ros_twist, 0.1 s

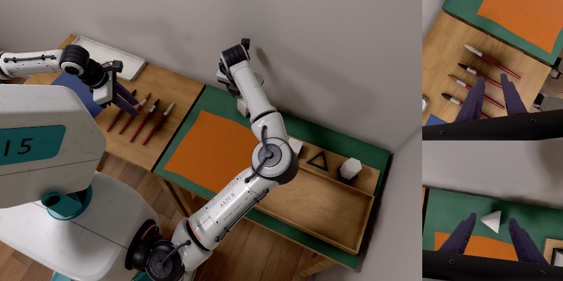R 608 -199 92, 25 -1 -97, -4 -100 0, 66. L 419 112 126, 17 -26 -95, -84 -54 0, 32. Base. Camera 29 -412 959, 39 25 -88, 41 -91 -8

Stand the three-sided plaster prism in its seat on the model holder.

right_twist: {linear: {x: 0.000, y: 0.000, z: 0.000}, angular: {x: 0.00, y: 0.00, z: 0.00}}
right_gripper: {position: 0.069}
left_twist: {linear: {x: 0.000, y: 0.000, z: 0.000}, angular: {x: 0.00, y: 0.00, z: 0.00}}
left_gripper: {position: 0.032}
cmd_vel: {linear: {x: 0.000, y: 0.000}, angular: {z: 0.00}}
